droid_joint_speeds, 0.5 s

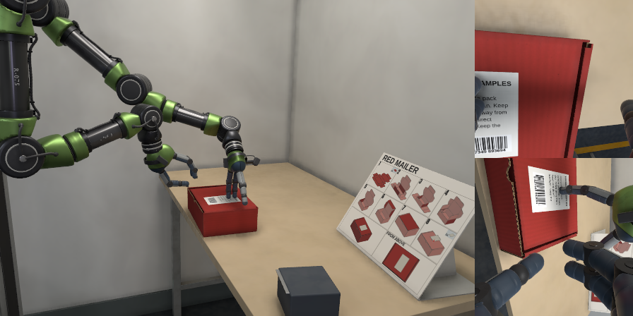R joints -22 -11 118 0 -97 16, 486 -90 190, 76 10 -64, 64 3 77, 18, tips 0 -18 145, 12 17 147, -12 17 147. L joints -19 43 31 54 -65 88, 651 -83 111, 2 -19 -98, -1 -98 19, 126, tips 0 75 146, 12 -75 146, -12 -75 146. Torso joints 757. Base. Camera 256 -1285 553, 30 92 -24, 95 -30 2

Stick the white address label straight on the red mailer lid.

[0.10, -0.06, 0.10, 0.02, -0.04, -0.10, 0.51, 0.000, -0.051, 0.000, 0.000, 0.052, 0.000, 0.000, 0.052, -0.001, -0.01, -0.14, 0.37, -0.08, -0.12, 0.21, 0.00, 0.000, 0.000, 0.000, 0.000, 0.004, 0.001, 0.000, 0.002, 0.000, 0.000, 0.000, 0.000, 0.000]
